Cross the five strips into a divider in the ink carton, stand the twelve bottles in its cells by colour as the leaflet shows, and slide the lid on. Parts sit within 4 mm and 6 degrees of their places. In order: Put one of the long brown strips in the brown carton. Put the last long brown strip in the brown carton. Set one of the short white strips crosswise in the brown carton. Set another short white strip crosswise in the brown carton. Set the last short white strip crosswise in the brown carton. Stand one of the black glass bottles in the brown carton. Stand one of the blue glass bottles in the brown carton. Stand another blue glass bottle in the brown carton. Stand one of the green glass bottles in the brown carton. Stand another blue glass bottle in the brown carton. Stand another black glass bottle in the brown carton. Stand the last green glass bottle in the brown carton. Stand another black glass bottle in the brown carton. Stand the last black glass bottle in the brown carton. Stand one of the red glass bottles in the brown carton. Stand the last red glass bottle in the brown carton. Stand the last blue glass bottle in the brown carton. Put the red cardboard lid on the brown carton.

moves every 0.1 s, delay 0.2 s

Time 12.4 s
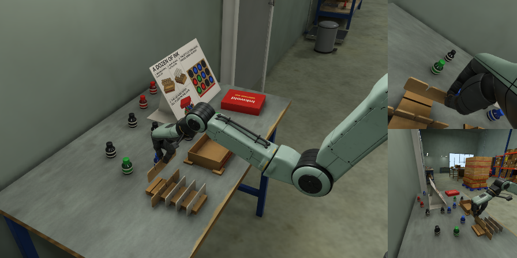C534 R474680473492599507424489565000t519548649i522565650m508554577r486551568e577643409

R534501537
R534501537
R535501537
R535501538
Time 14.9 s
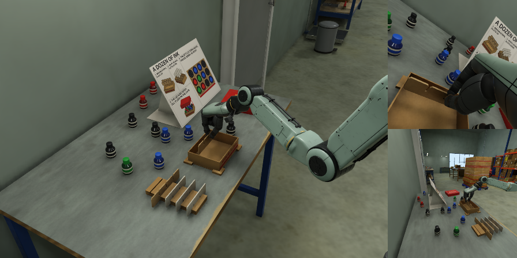C534 R515686515490599508424488564000t519548649i522565650m508554576r486551567e591643423

R500515500
R500516500
R500516499
R500514500
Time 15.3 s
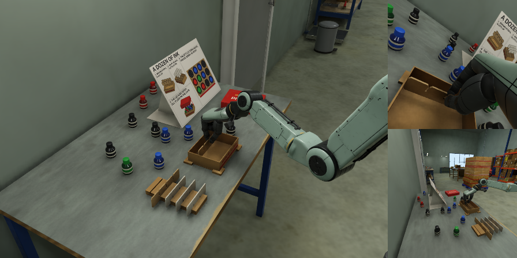C534 R514692516490599507424488564000t519548649i522565650m508554576r486551567e591643423

R501509500
hold
hold
hold
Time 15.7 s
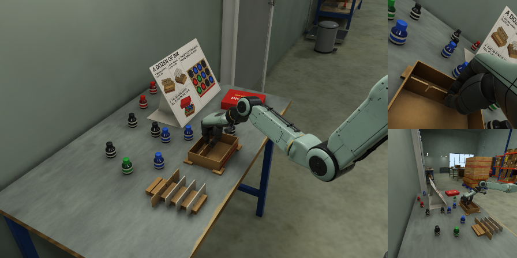C534 R515697516490599507424488564000t519548649i522565650m508554576r486551567e591643423

Rt501507498i501492497
Rt500502499i500497499
Rt500499500i500501500
hold
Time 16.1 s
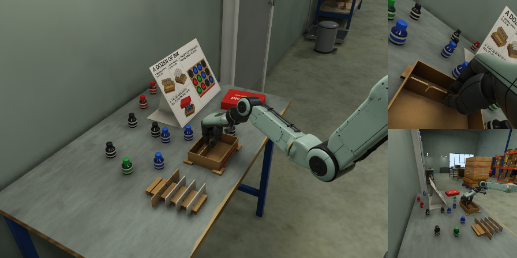C534 R515697516490599507424488564000t519548649i522565650m508554576r486551567e591644423

Rt500499500i500501500
Ri500501500
Rt500497500i499503500
Rt500494500i499507500m500499503r500499504
Ri499505500m500500505r500497507
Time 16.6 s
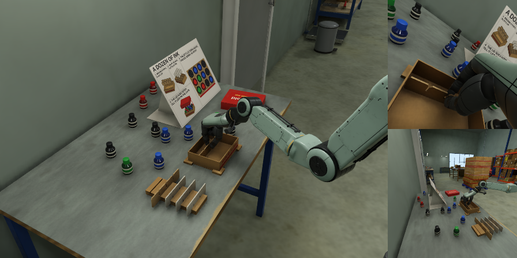C534 R515697515490599507424488564000t519546649i522566651m508554576r486551567e591644422

Rt501497500m500499509r500498509
Rm500499507r500499507
Rm500501505r500500505
Rm500500503r500500503
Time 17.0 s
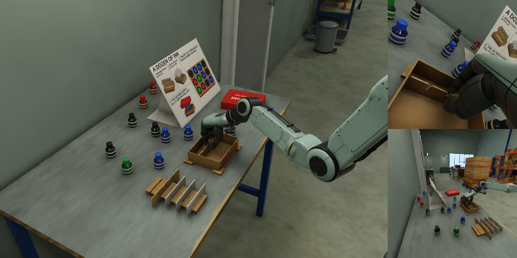C534 R515697515490599507424488564003t519540649i521572651m508553581r486549574e591644422

Rm500499504
Rm500499503r500500501
Rm500500502
hold
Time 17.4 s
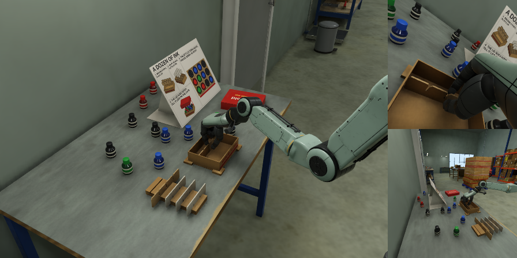C534 R515697515490599507424488564003t520540649i521572651m508553587r486549579e591644422

R500499500t500499500i500501500
R500491500t500498500i500502500
R499484499
R497483496
R495487492
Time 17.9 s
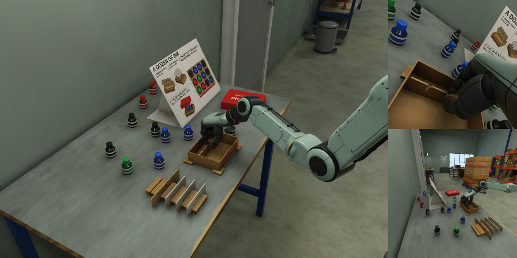C534 R515696515490599507424488564004t520540649i521573650m508553589r486549579e591644422

R489491484
R482495474
R476497466
R472498461500501500500
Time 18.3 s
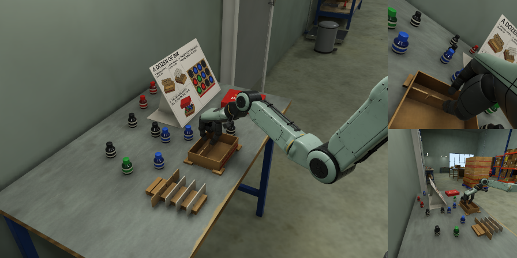C534 R512690511490599507424488564006t519539649i521574651m508553589r486549579e591644420

R471499459
R471500458500500499500
R471499459
R472499459
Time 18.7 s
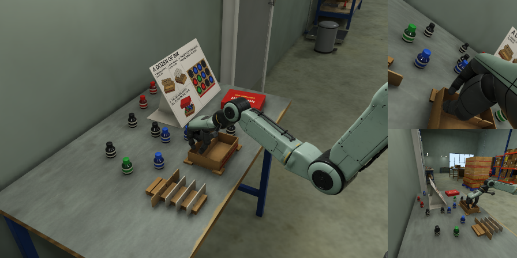C534 R500689495491599508425488565006t519538649i521574651m508553589r486549579e590646412

R472499458499501500500
R471499459
R473499463
R477501468
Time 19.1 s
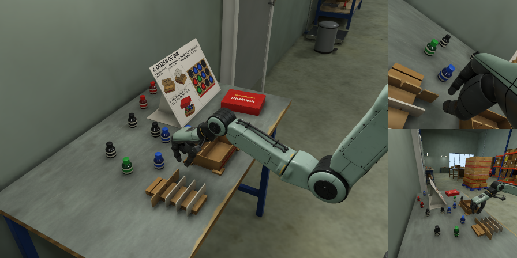C534 R487688476492599507425489565006t519538649i521574651m508553589r486549579e587647406

R483504476
R489505484
R495503491500500500500
hold
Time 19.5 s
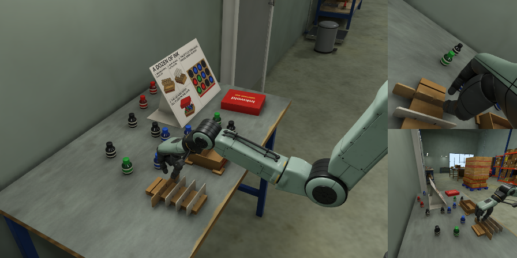C534 R477689462492599507425489566006t520538649i521574651m508553589r486549579e583646403

hold
hold
R500507500
R500513500
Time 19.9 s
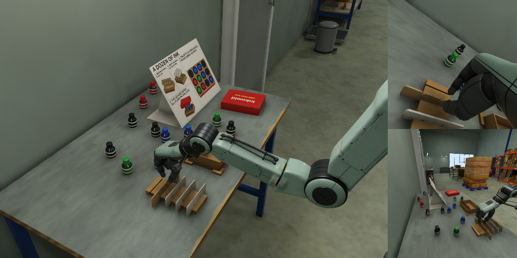C534 R475690460492599508425489566006t520538649i521574651m508553589r486549579e583646403

R501515500
R501514500
R501508500
R500502500
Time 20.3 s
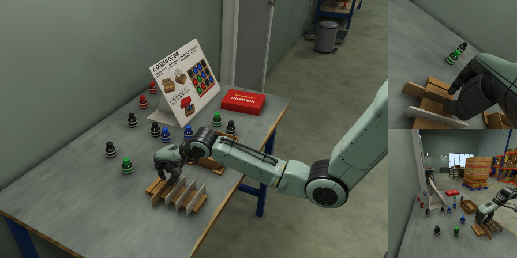C534 R475694460492599507425489566006t520538649i521574651m508553589r486549579e583647402

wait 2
R500500500t500504500i500495500
R500501500t500505500i501494500
Rt500505500i501493500
Rt500505500i501493500
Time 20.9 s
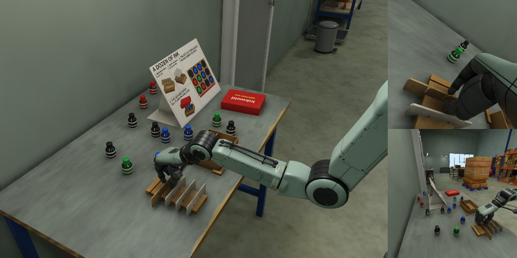C534 R475697460492599507425489566005t520539649i521573651m508553589r486549579e584647402

Rt500504500i501494500
Rt500505500
Rt500501499i500496499
Rt500505498i500493498m500500499r500500499
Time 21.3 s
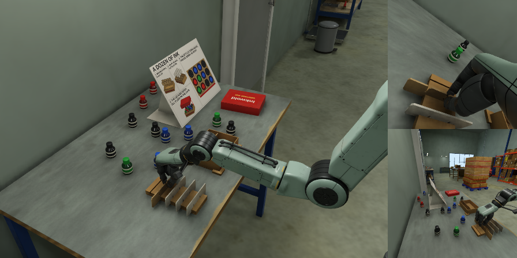C534 R475697460492599507425489566000t520545649i522565651m508553589r486549579e584647402

Rt501508497i502489496m500500496r500500496
Rt501511496i502489496
Rm500500496r500500496
R501498500m500500496r500500497
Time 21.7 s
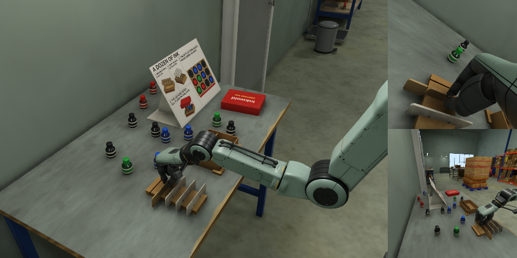C534 R475697460492599507425489566000t520545649i522563651m508553588r486549578e584647402

R501491500t501510497m500500496r500500497
R500484500m500500496r500501497
R500478501
R502475503m500500496r500501497
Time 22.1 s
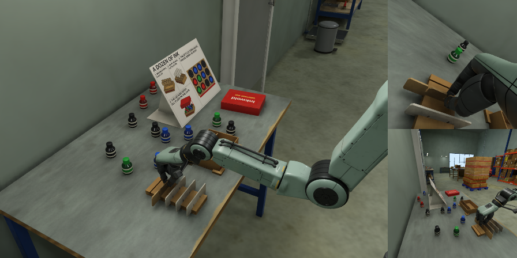C534 R476695460492599507425489566000t520546648i522563650m508553582r486549573e584647402

R508474508
R514475515m500500497r500501497
R522482523499499500500m500501498
R529489530
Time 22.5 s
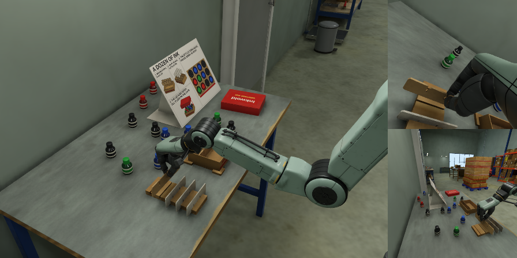C534 R477685462491599508425488566000t520546648i522563650m508553578r486550570e583646403

R533496535
R535500537r500501499
R535501537
R535501536
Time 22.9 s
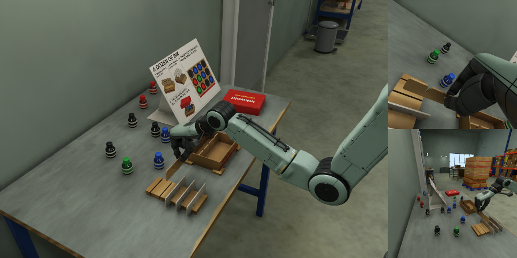C534 R489679474491599507425489565000t520546648i522563650m508554576r486551568e588647406

R535501536501500500500
R535501537
R535502536
R534502535500500500500
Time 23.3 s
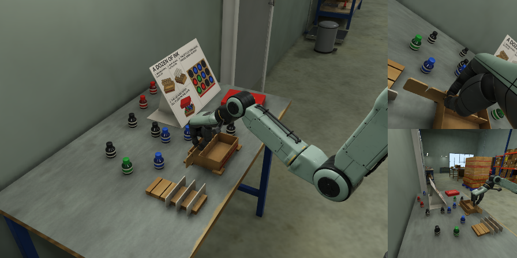C534 R505679490491599507425488565000t520546648i522563650m508554576r486552567e593648409

R529503530
R523503524
R515506516
R508508508
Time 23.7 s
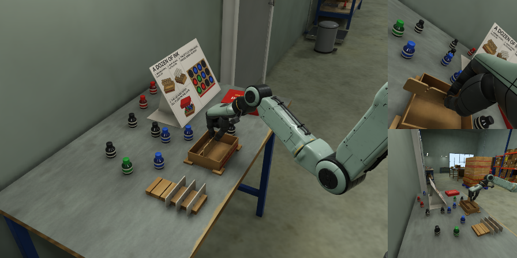C534 R520680505490599507424488564000t520546648i522563650m508554576r486552567e596647415

R504506503
hold
hold
hold
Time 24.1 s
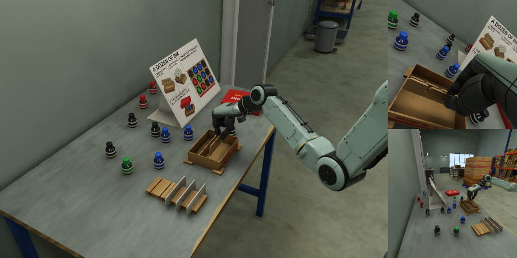C534 R524683510490599507425488565000t520546648i522563650m508554576r486552567e597646417

R498503500501500498500
R497505500501501496500
R498503500
hold
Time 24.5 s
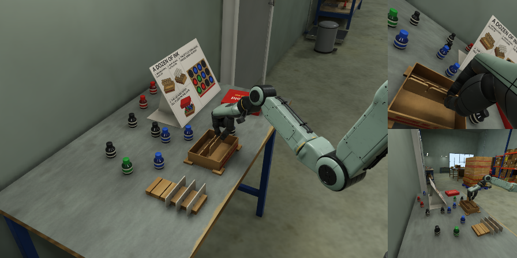C534 R524684510493599508424489565000t520546648i522563650m508554576r486552567e596646416

hold
R500505501
R500510501
R500513500
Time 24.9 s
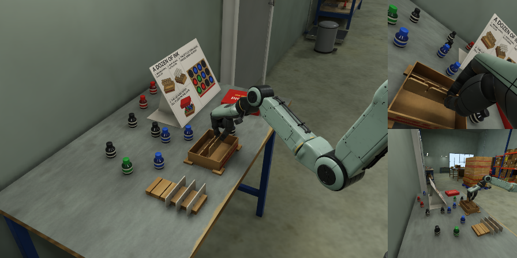C534 R524685510494599508425490565000t520546648i522563650m508554576r486552567e596646417

R500515500
R500516500t502510497
R501517500
R501521500
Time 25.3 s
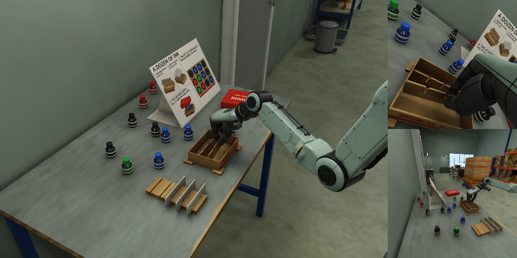C534 R523690510494599508425490565000t519546648i523562650m508554576r486552567e596646416

R501521500
R501515499
hold
R501508499499500499500
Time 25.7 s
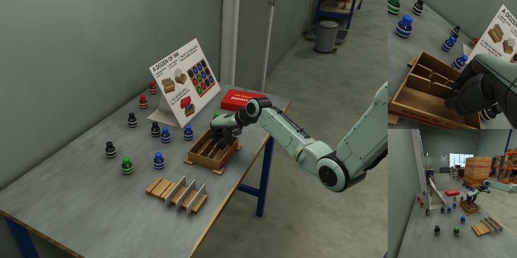C534 R524696511494599509425490565000t519546648i523562650m508554576r486552567e596647416

hold
Rt501507498i501492497
Rt500502499i500497499
Rt500499500i500501500
R501508499
